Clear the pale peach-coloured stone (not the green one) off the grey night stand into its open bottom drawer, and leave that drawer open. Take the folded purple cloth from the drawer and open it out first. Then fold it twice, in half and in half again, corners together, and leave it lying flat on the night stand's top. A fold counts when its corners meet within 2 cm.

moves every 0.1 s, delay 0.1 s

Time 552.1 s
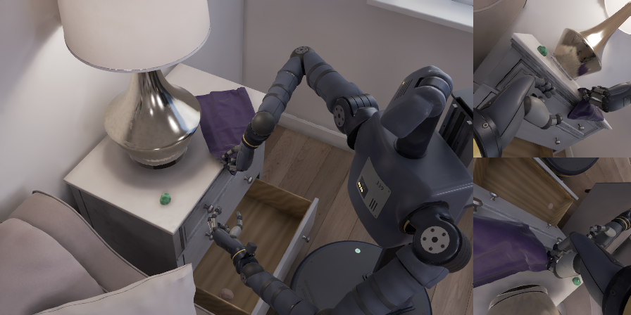C549 R494810513421551533529580447000t515539624i524551626m507550625r490541560l478540554e558758577 L497827472515504599599507485044t515483624i524423625m506424625r490459566l478461560e560797366

Rt502523490i495487494m497489494r500500499
Rt502525489i494487494l501500499
Rt502526489i495486494m498488493r500501499
R500500500t504526488i496484493m501488493r500501499
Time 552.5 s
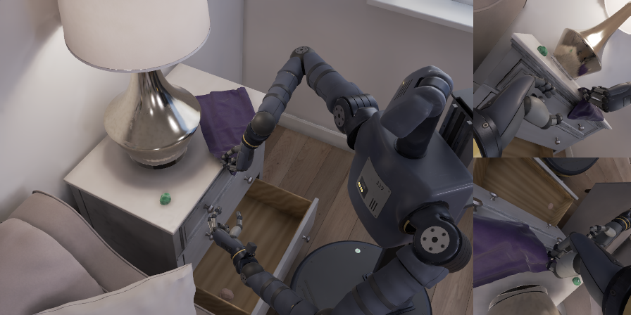C549 R494810513421551533529580447000t514540624i523551626m504549624r490542559l478541553e558758577 L497827472515504599599507485044t515483624i524423625m506424625r490459566l478461560e560797366

Rt504526487r500501499l500500499
Rt504527487m501488493
Rt504528487m501487493r500500499
Rt504529485i493486493m500486492
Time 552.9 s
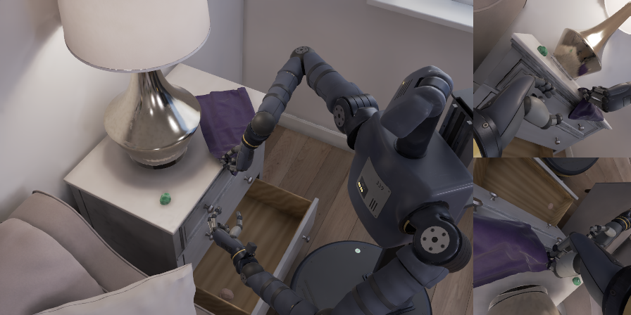C549 R494810513421551533529580447000t515541624i526549625m506549625r490543558l478541552e558758577 L497827472515504599599507485044t515483624i524423625m506424625r490459566l478461560e560797366

Rt504530485i492485493m498485491r499500499l500501499
Rt504531484i492483492m498484491
Ri493481491r500501499
hold
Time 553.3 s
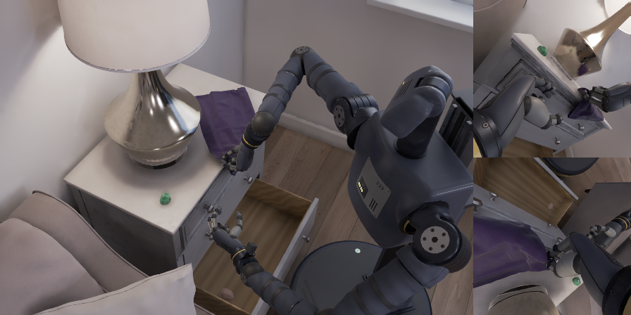C549 R494810513421551533529580447000t516541624i526550626m506549625r490542557l478542551e558758577 L497827472515504599599507485044t515483624i524423625m506424625r490459566l478461560e560797366

Ri492483492
Rr500500499
hold
Ri493482491
Rm499484490
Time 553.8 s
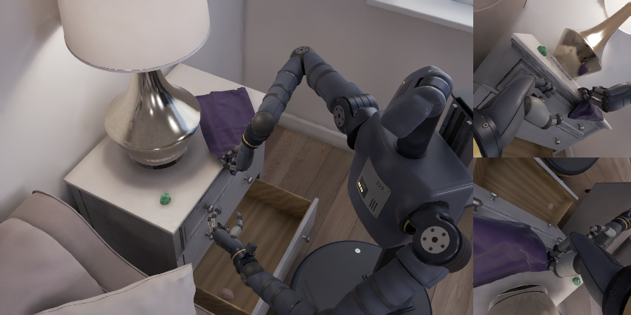C549 R494810513421551533529580447000t515541624i525550626m506549625r490543556l478542551e558758577 L497827472515504599599507485044t515483624i524423625m506424625r490459566l478461560e560797366

hold
hold
hold
hold
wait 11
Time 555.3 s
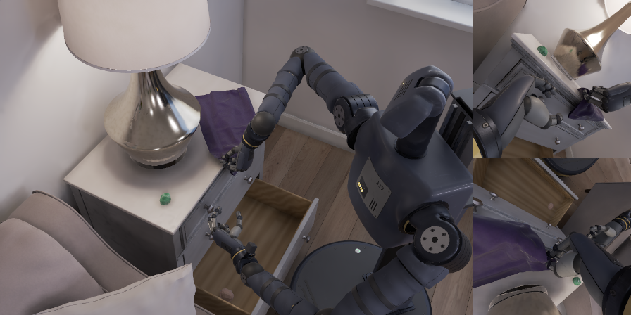C549 R494810513421551533529580447000t516541624i526550626m506549625r490543556l478542551e558758577 L497827472515504599599507485044t515483624i524423625m506424625r490459566l478461560e560797366

hold
hold
hold
hold
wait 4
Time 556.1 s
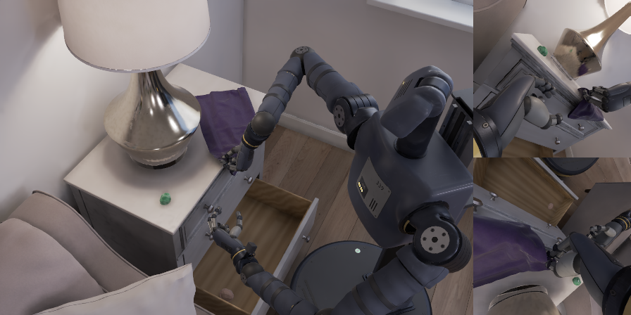C549 R494810513421551533529580447000t516541624i526550626m506549625r490543556l478542551e558758577 L497827472515504599599507485044t515483624i524423625m506424625r490459566l478461560e560797366

hold
hold
hold
hold
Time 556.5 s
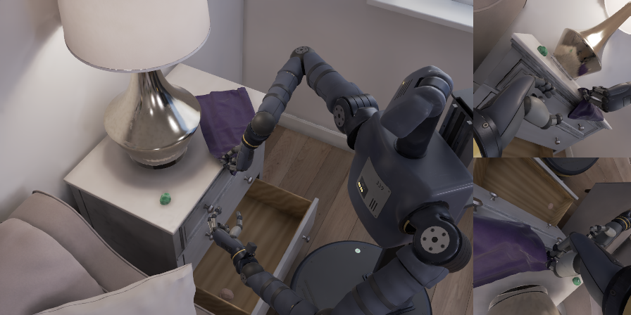C549 R494810513421551533529580447000t516541624i526550626m506549625r490543556l478542551e558758577 L497827472515504599599507485044t515483624i524423625m506424625r490459566l478461560e560797366

hold
hold
hold
hold
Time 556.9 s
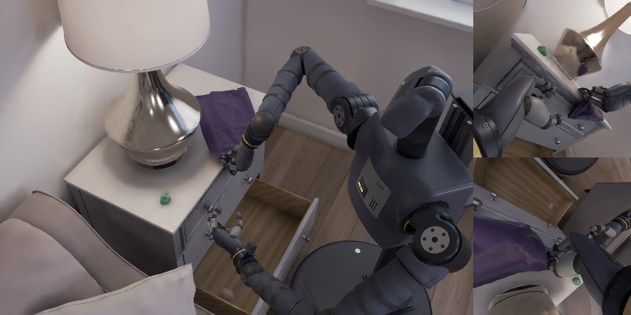C549 R494810513421551533529580447000t516541624i526550626m505548625r490543556l478542551e558758577 L497827472515504599599507485044t515483624i524423625m506424625r490459566l478461560e560797366

hold
hold
hold
hold
hold
hold
hold
hold
hold
hold
hold
hold
hold
hold
hold
hold
hold
hold
hold
hold
hold
hold
hold
hold
hold
hold
hold
hold
hold
hold
hold
hold
hold
hold
hold
hold
hold
hold
hold
hold
hold
Rm499486491
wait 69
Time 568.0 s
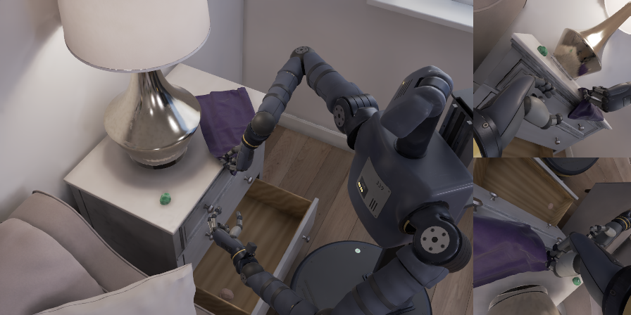C549 R494810513421551533529580447000t517541624i526551626m506547624r490543556l478542551e558758577 L497827472515504599599507485044t515483624i524423625m506424625r490459566l478461560e560797366

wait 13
R501498500499501499500 L503499500
R501496500498502498500 L506498501
R501492500497504497500 L511496503500499500500
R502489501495506495500 L516495505501498500500
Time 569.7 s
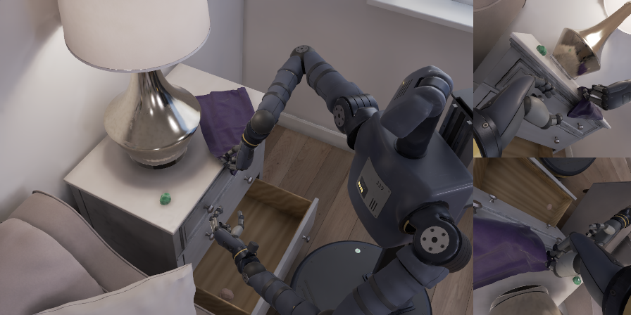C549 R494809513423554534530578445000t517541624i526551626m506547624r490543556l478542551e558757577 L498827472514504599599507485044t515483624i524423625m506424625r490459566l478461560e561798365

R503486501493508493500 L521494507
R503483501492509492500 L524492508500498500500
R504482502492509491500 L523492508500498500500
R504482502492509491500 L522492509500498500500
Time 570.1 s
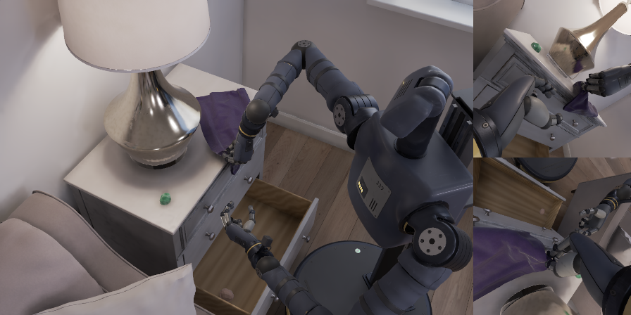C549 R496803514433565536530568433000t517541624i526551626m506547624r490543556l478542551e558752577 L508824475511503599599507489044t515483624i524423625m506424625r490459566l478461560e569804363

R503482502491510491500 L520491508
R503481502491510491500 L518492508501498500500
R504481502491510491500 L514492507501498500500
R505481502491510491500 L511492506500498500500
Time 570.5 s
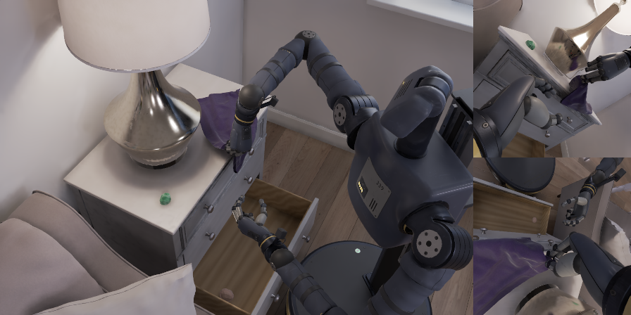C549 R498795515449578535528554421000t517541624i526551626m506547624r490543556l478542551e560743578 L516821479508503600599506491044t515483624i524423625m506424625r490459566l478461560e579812364

R505481503491510493500 L508491506500498501500
R504482503490510495500 L506492507
R504481503490510496500 L505492509500499500500
R505481504489511496500 L504492510500498500500
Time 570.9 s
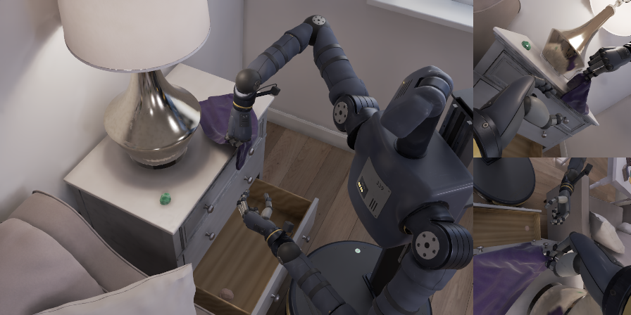C549 R501787516462588530519539410000t517541624i526551626m506547624r490543556l478542551e565729578 L519817482506503600600507494044t515483624i524423625m506424625r490459566l478461560e586817368

R505481505489511495500 L502491511501498500500
R505481505489510496500 L501492512500498500500
R505482505489510496500 L500492514
R506481505490511496500 L500492515500499500500
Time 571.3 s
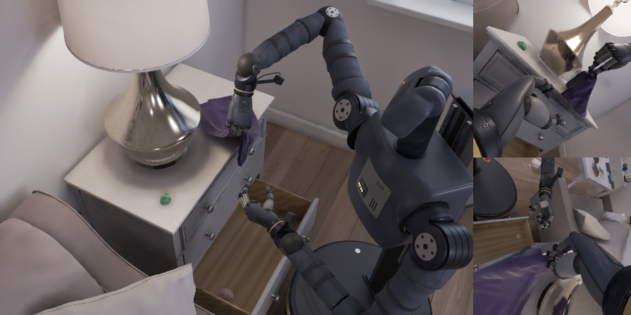C549 R503779517472594519506522403000t517542624i526551626m506547624r490543556l478542551e574721578 L520813487503503600600507496044t515483624i524423625m506424625r490459566l478461560e591821375

R505481505490511496500 L499492516500498500500
R505482505490510495500 L498493516
R505484505491508496500 L497494514500498500500
R504487504493507497500 L497495512
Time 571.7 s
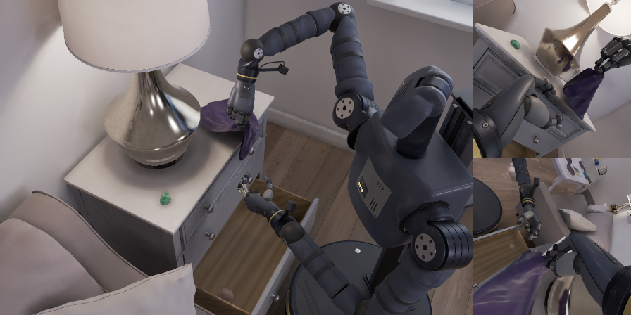C549 R506771519480598508491507401000t517542624i526551626m506547624r490543556l478542551e582718578 L519810494501503600600507498044t515483624i524423625m506424625r490459566l478461560e593823384

R503491502495505498500 L498496508
R502495501497503499500 L499497505
R500498501
R500499500
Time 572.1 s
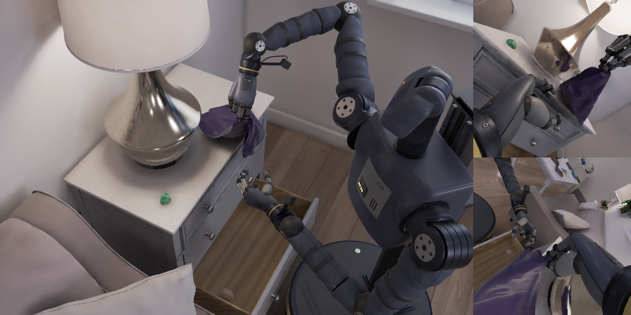C549 R507768520483598503485500401000t517542624i526551626m506546624r490543556l478542551e586717578 L518808497500503600600507499044t515483624i524423625m506424625r490459566l478461560e593824389

hold
hold
hold
hold
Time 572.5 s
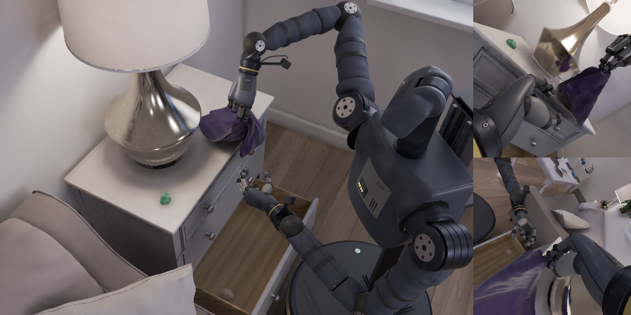C549 R507768520483598503485500401000t517542624i526551626m506546624r490543556l478542551e586717578 L518808497500503600600507499044t515483624i524423625m506424625r490459566l478461560e593824390

hold
hold
hold
hold
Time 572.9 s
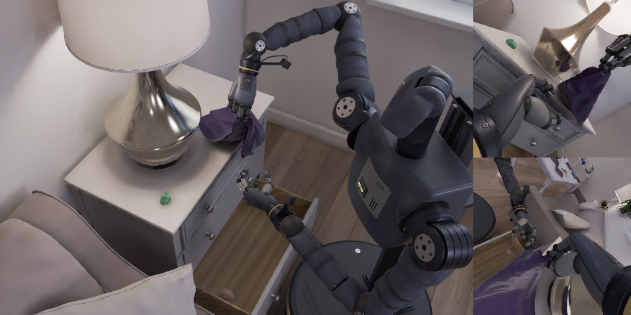C549 R507768520483598503485500401000t517542624i526551626m506546624r490543556l478542551e586717578 L518808497500503600600507499044t515483624i524423625m506424625r490459566l478461560e593824390

hold
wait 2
L498498500502502499500
L495496499504505498500
L492496498505507498500
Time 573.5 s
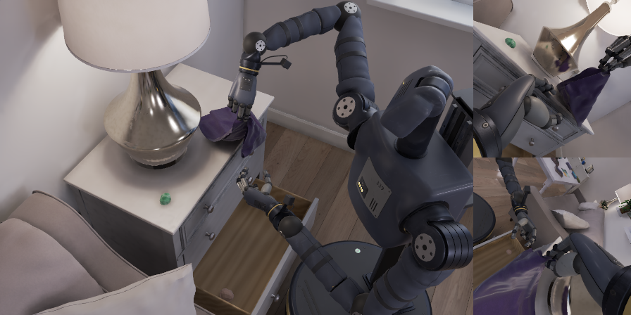C549 R507768520483598503485500401000t517542624i526551626m506546624r490543556l478542551e586717578 L518808498503501600600506497044t515483624i524423625m506424625r490459566l478461560e592823389

L492496498506507498500
L492496499505507497500
L492496499505507497500
L492496499505507498500
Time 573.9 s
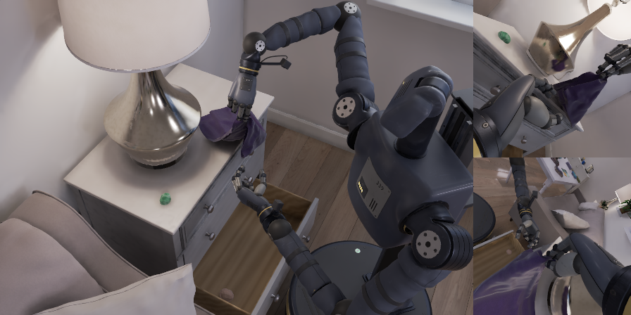C549 R507768520483598503485500401000t517542624i526551626m506546624r490543556l478542551e586717578 L515806497513492599599503487044t515483624i524423625m506424625r490459566l478461560e577815380

L492496499505507498500
L492496499505508498500
L492496499505508498500
L492496499505507497500
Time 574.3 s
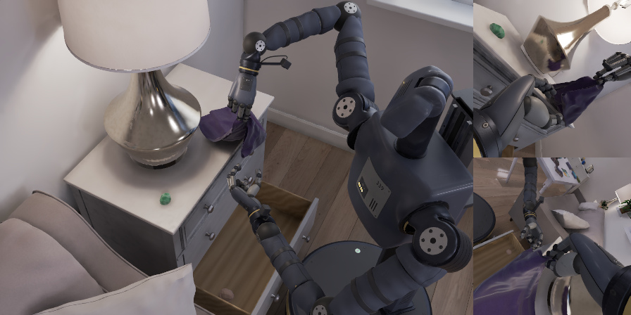C549 R507768520483598503485500401000t517542624i526551626m506546624r490543556l478542551e586717578 L511804496524484596597501476044t515483624i524423625m506424625r490459566l478461560e561802376

L493495499505507497500
L493495499505508498500
L492496500505507498500
L493495503506507498500
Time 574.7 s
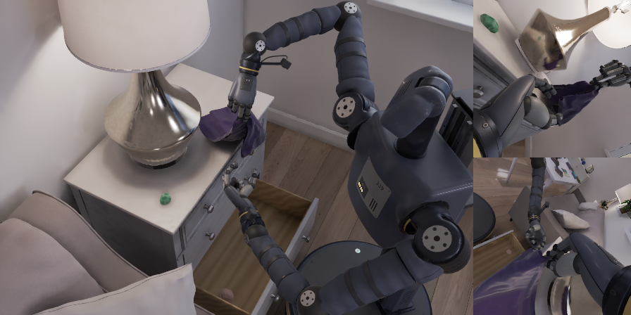C549 R507768520483598503485500401000t517542624i526551626m506546624r490543556l478542551e586717578 L508801496534475591594500465044t515483624i524423625m506424625r490459566l478461560e552792378

L496494507505506498500e494495516
L500494512503504499500e500503514
L504494516e503507512
L506494517e505509511
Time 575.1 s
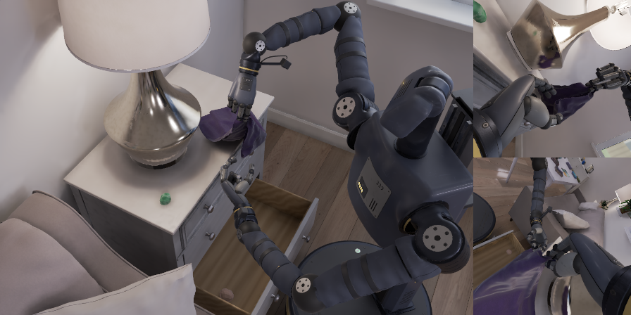C549 R507768520483598503485500401000t517542624i526551626m506546624r490543556l478542551e586717578 L507799500540469586591500458044t515483624i524423625m506424625r490459566l478461560e549789385

L506494517e506510511
L505496515e505509510
L504497512e503506508
L503498507e502502505
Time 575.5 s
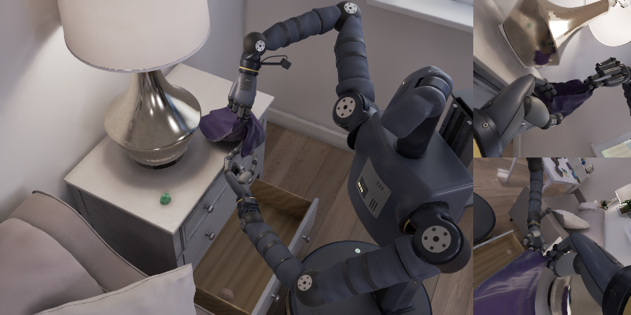C549 R507768520483598503485500401000t517542624i526551626m506546624r490543556l478542551e586717578 L510797507540469586591500458044t515483624i524423625m506424625r490459566l478461560e551793390

L501499502e501500502
hold
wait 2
L501499501t500496500i500504500m500504500
Lt500495500i500505500m500505500
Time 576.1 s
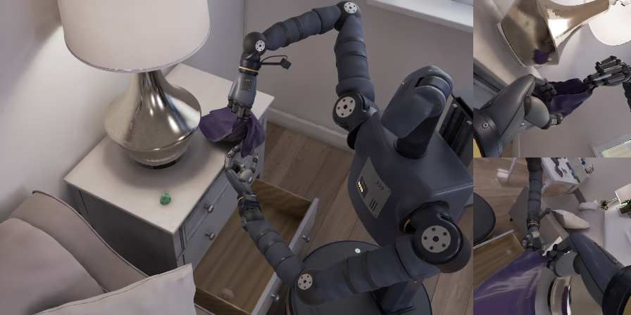C549 R507768520483598503485500401000t517542624i526551626m506546624r490543556l478542551e586716578 L510796508540469586591500458044t515483624i524423625m506424625r490459566l478461560e552793391

L501499501t500495500i500505500m500505500
L501499501t500496500i500505500m500505500
Lt500496500i500505500m500505500
Lt500496500i500505500m500505500
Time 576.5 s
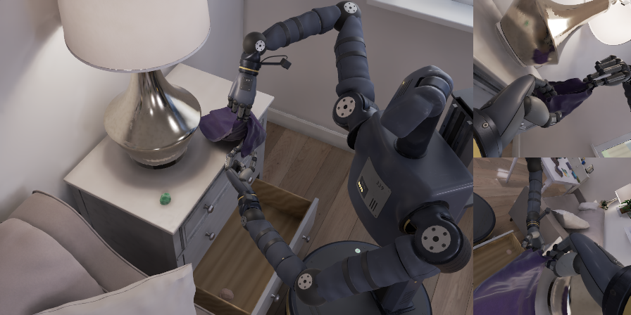C549 R507768520483598503485500401000t517542624i526551626m506546624r490543556l478542551e586716578 L511796508540469586591500458033t515478624i524429625m506430625r490459566l478461560e552793391

L500500500t500496500i500505500m500505500
Lt500496500i500505500m500505500
Lt500495500i500505500m500505500
Lt500495500i500505500m500505500
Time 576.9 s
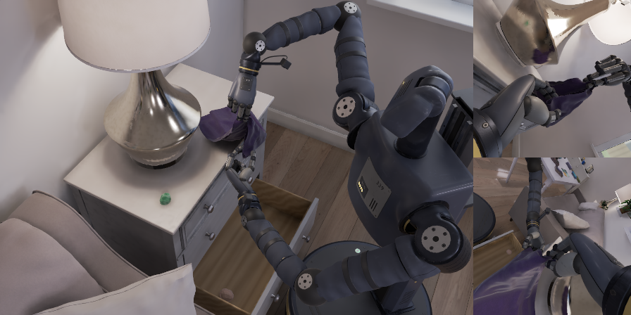C549 R507768520483598503485500401000t517542624i526551626m506546624r490543556l478542551e586716578 L511796509540469586591500458022t515473624i524436625m506436625r490459566l478461560e552793391

Lt500495500i500505500m500505500
Lt500495500i500505500m500505500
Lt500495500i500506500m500505500
Lt500495500i500506500m500505500
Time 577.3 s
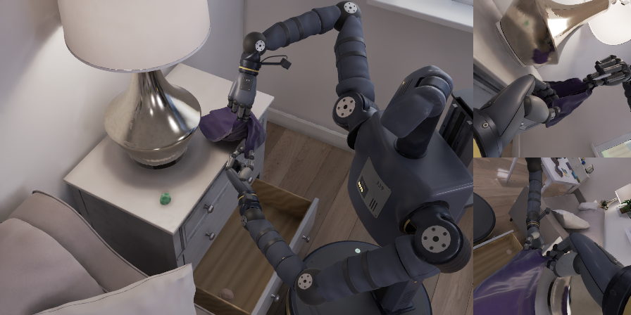C549 R507768520483598503485500401000t517542624i526551626m506546624r490543556l478542551e586716578 L511796509540469586591500458009t515467625i524442626m506442625r490459566l478461560e552793391

Lt500495500i500506500m500505500
Lt499495500i500506499m500506500
Lt499495500i500506499m500506500
Lt500493500
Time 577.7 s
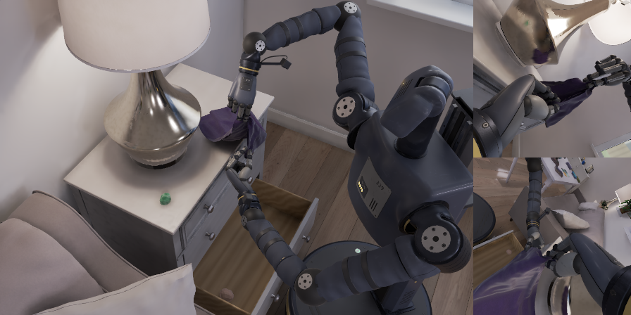C549 R507768520483598503485500401000t517542624i526551626m506546624r490543556l478542551e586716578 L511796509540469586591500458000t515462625i524449626m506449626r490459566l478461560e552793391

Li499503499m500502499
Lt501482494i497507497m499509495r500500499l500500499
Lt503469486i495513494m498516491r500500497l501500497
Lt505458480i493518491m497521487
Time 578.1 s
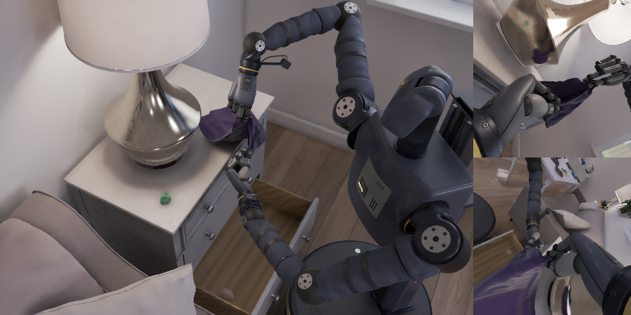C549 R507768520483598503485500401000t517542624i526551626m506546624r490543556l478542551e586716578 L511796509540469586591500458000t515462626i525451625m507449627r490459566l478461560e552793391

Lr500500497l501499497
Li493514493m498519488r500500497l501500498
Li493516492l500500498
Lr500500497l500500498
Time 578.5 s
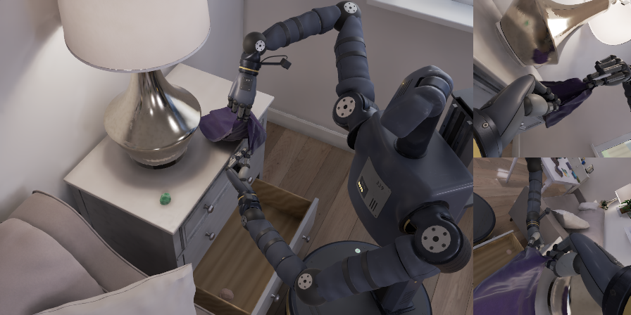C549 R507768520483598503485500401000t517542624i526551626m506546624r490543556l478542551e586716578 L511796509540469586591500458000t514460626i524451625m506449627r490459562l479460556e552793391

Li493518491l500500498
Lr500499497l500499498
Ll500499498
Ll500499498
Li492517492r499499498
Ll500499499
Lr500499499
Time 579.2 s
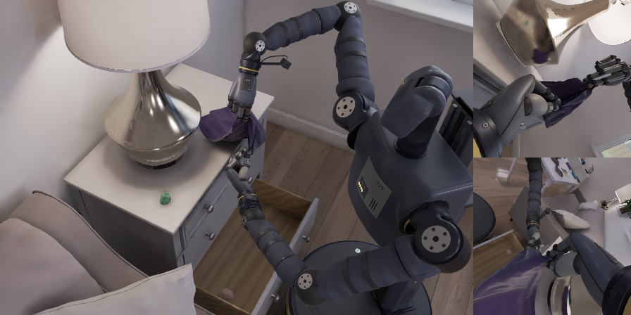C549 R507768520483598503485500401000t517542624i526551626m506546624r490543556l478542551e586716578 L511796509540469586591500458000t514460626i525452625m506449627r490458556l478459551e552793391

Lr500499499
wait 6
R500498502499502500500 L500497500
R499495505499503500500 L501493500499499500500
R498492508498505500500 L501486500498498501500
R496489512497508500500 L501481500497498502500
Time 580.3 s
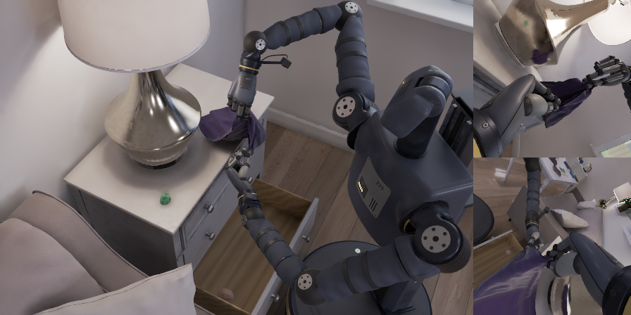C549 R507767521483598502482499402000t517542624i526551626m506546624r490543556l478542551e587716578 L511794509539469587591500459000t514460626i525452625m506449627r490457556l478458551e552793390

R495486515496510500500 L501475501497497502500
R495483517496512500500 L501471502497495502500
R495482518495513500500 L501468502496495503500
R494481518495513501500e513498498 L500468502496495503500
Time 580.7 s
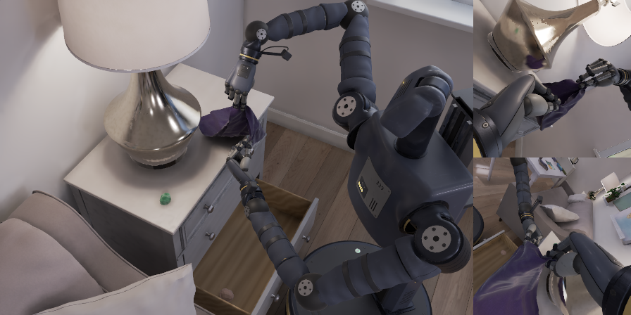C549 R505761527483599499468494405000t517542624i526551626m506546624r490543556l478542551e592714577 L511784509535475590593501464000t514460626i525452625m506449627r490457556l478458551e551793387

R494481516495513501500e512498498 L500468503496495503500
R495482516495513501500e511497497 L500468504496496502500
R495482514495512501500 L499468504495496502500
R495482513494512502500 L498468504495496502500
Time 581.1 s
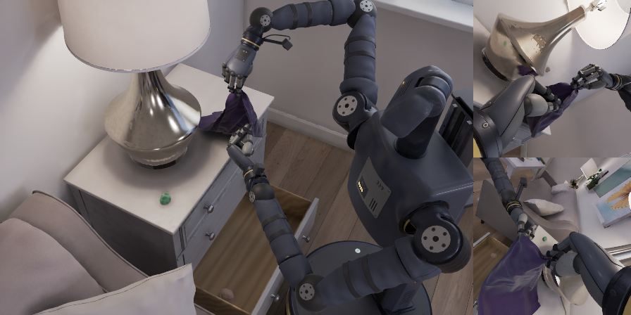C549 R502752535481598495450486415000t517542624i526551626m506546624r490543556l478542551e598713576 L511770511530482594595502470000t514460626i525452625m506449627r490457556l478458551e551793387

R494482512494512503500 L497468504496496502500e492489507
R494481512494512503500 L496468505496496502500e488481506
R494481511494511503500 L495469506495496502500e485474505
R494482510494511503500 L495468506495496502500e483468504
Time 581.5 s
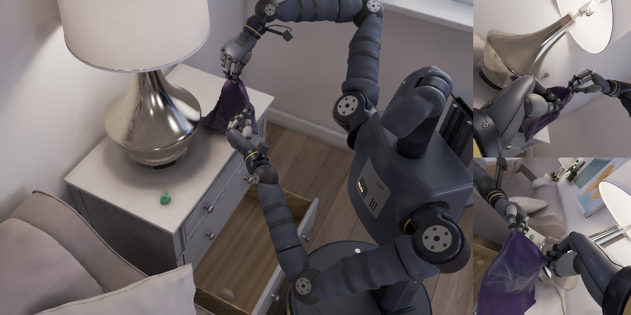C549 R499744541476596490436476427000t517542624i526551626m506546624r490543556l478542551e602711574 L509757513524490596597503476000t514460626i525452625m506449627r490457556l478458551e548787390

R493482511494512503500 L494469506495495502500e483463502
R493482511494511503500 L494469506495495502500e484458502
R493481510494510504500 L493469507496497502500e486455502
R493481511494509505500 L492470507497498502500e488452504
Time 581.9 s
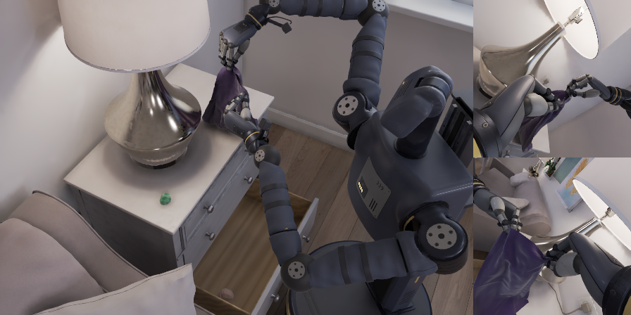C549 R496736545470594485426467441000t517542624i526551626m506546624r490543556l478542551e605710573 L506743516518498598598505482000t514460626i525452625m506449627r490457556l478458551e540771391

R492481511494508505500 L492471507498497501500e491450504
R492481511494507506500 L491471507498497501500e494450506
R491481511494507506500 L490472508497498501500e498454508
R491482510495507506500 L489472508498498501500e501457509
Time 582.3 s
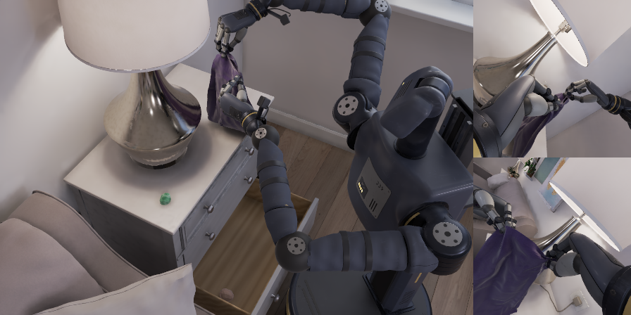C549 R492727550460590481423456455000t517542624i526551626m506546624r490543556l478542551e606710572 L502730519514502599599506486000t514460626i525452625m506449627r490457556l478458551e536749393

R492484509496506505500 L490476506498498501500e502467509
R494488507496505504500 L492482505498499501500e503477507
R495491504497504503500 L494487504499499501500e503484505
R497494503498502502500 L496492502
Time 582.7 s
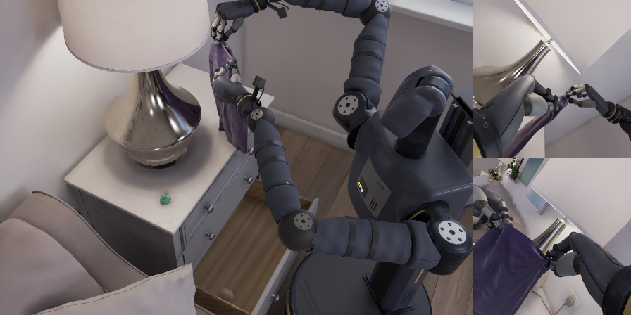C549 R489720554452585479422447465000t518542624i526551626m506546624r490543556l478542551e606710572 L498720523512506599599507487000t514460626i525452625m506449627r490457556l478458551e537734396

L499496501
hold
hold
hold
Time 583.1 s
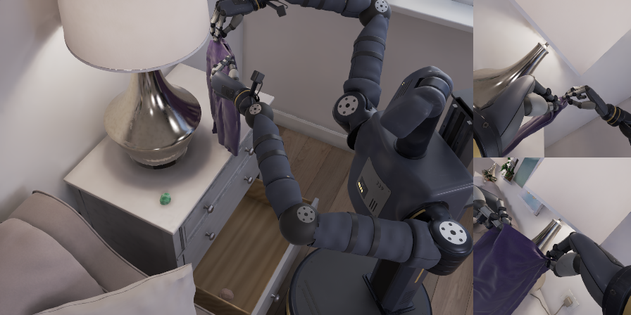C549 R488719555450584478423445468000t518542624i526551626m506546624r490543556l478542551e606710572 L497718523511506599599508488000t514460626i525452625m506449627r490457556l478458551e537732398

hold
hold
hold
hold
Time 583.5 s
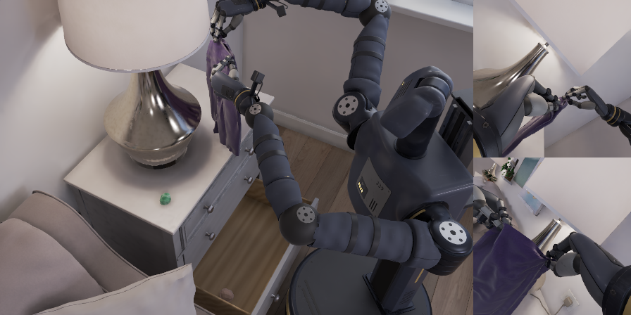C549 R488719555450584478423445467000t518542624i526551626m506546624r490543556l478542551e606710572 L497718523511506599599508488000t514460626i525452625m506449627r490457556l478458551e537732398

hold
hold
hold
hold
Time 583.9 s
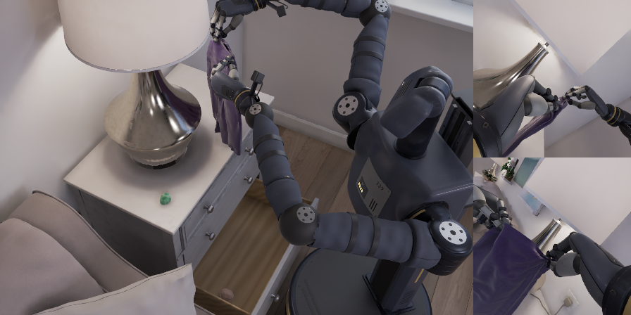C549 R488719555450584478423445467000t518542624i526551626m506546624r490543556l478542551e606710572 L497718523511506599599508488000t514460626i525452625m506449627r490457556l478458551e537732398

hold
hold
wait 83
R502499500500501499500 L499499500
R504498500500502499500 L498499499
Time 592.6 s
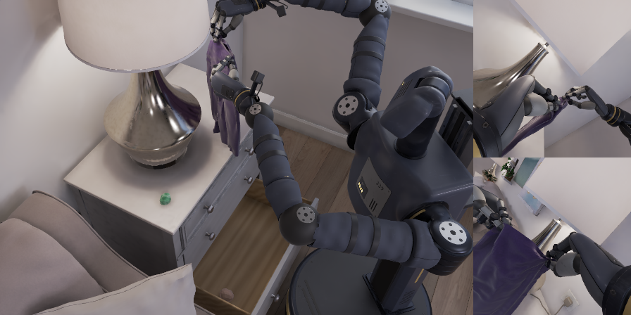C549 R488719555450584478423445467000t518542624i526551626m506546624r490543556l478542551e606710572 L497718523511506599599508488000t514460626i525452625m506449627r490457556l478458551e537732398

R508497499501503498500 L497498499500501500500
R511497499501504497500 L495498499
R514496499501506497500 L494497499500502500500
R517495499502507496500 L492497499
